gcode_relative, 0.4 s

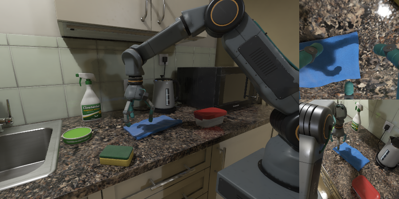R 461 354 80, 0 0 -100, 52 85 0, 93, tips 0 -57 147, 47 27 147, -46 26 147. Camera -73 582 297, 86 -47 -22, -48 -88 -2

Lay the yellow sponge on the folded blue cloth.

G91 G1 X-65.6 Y66.5 Z-3.1 A-0.2 B-0.2 C-4.0 S97.7
